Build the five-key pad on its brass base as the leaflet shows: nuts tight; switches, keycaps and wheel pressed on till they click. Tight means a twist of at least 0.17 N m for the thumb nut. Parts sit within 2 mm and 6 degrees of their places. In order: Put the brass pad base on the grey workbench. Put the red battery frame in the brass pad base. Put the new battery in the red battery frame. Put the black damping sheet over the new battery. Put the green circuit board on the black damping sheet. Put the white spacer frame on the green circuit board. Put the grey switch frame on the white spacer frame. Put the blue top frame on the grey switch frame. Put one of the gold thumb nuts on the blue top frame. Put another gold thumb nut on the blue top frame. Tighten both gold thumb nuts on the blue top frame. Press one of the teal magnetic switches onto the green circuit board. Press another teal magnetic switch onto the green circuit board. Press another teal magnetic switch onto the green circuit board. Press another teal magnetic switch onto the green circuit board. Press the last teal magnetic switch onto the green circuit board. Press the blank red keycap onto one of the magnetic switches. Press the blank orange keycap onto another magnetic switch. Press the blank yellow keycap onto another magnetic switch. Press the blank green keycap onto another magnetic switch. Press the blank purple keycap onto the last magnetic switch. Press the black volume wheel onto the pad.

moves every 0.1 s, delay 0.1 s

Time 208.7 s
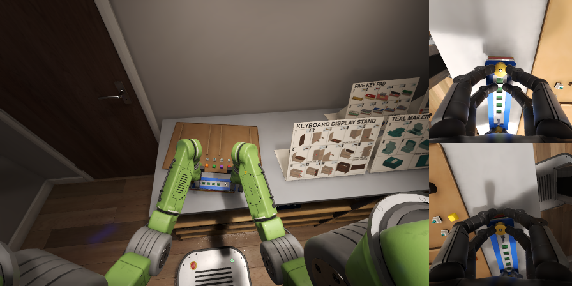C553 R524687326499600500476500403010t518487646i518513646m482515647r482484647e544640254 L476687331500600500511500599014t519514647i518485648m482489646r482512646e455638258 E494552

L499501499500502500500t499497499i500504498
R499500499500500500500r500504499
Rr500504499 Lt500494498i500507498m500503499r500496498
Rm500497499 Lt500492498i500511497m500506498r500493498
Lr500494498
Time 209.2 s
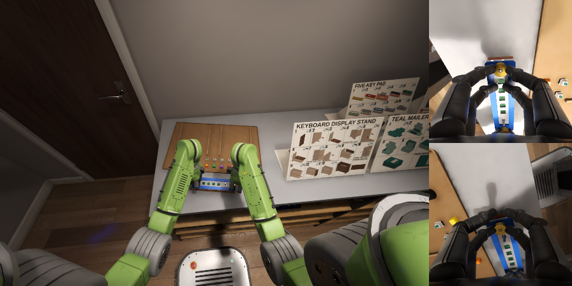C553 R524687326500600500471500404010t518487646i518513646m482515647r482484647e544640253 L476687330500600500515500599013t518514647i518485647m482490645r482510645e455638257 E494552

R499500498500507500500 L499500498500507500500t500493498i500509497m500503499r500497499
R499500497500516500500 L499500497500516500500t500496498i500507498m500499500r500501500
R499500497500515500500 L499501497500515500500i500506498m500498501r500502501
R499500498500507500500 Lm500497501r500503501
R499501499 Lt500496499i500505499m500497501r500503501
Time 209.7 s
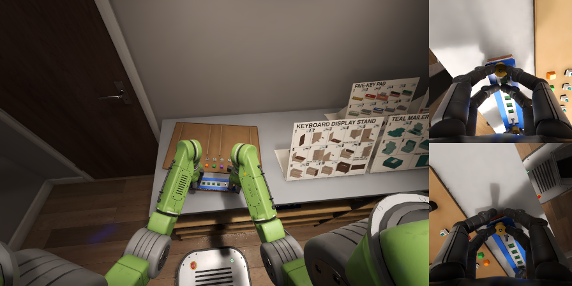C553 R524687325500600501455500411010t518487646i518513646m482515647r482485647e545641253 L476687330500600500532500595013t518514647i518485647m482492645r482508645e455638257 E494552

Lt500497499i500504499
Lt500495499i500506499
Lt500497499i500505498
Lt500494499i500508498m500501500r500499500
Lt500495499i500507498
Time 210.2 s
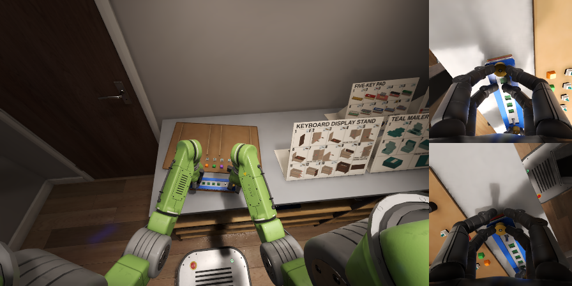C552 R524687326500600500455500411010t518487646i518513646m482515647r482484647e544641253 L476687330500600500532500595014t518514647i518485647m482490645r482510645e455638257 E494552

L500501500i500507498
Lt500497498i500506498
Lt500497499i500505499m500498501r500502501
Li500504499m500497501r500503501
Li500505499m500498500r500502500
hold
Lt500498499i500505499
Lt500497499
Li500505499m500500501
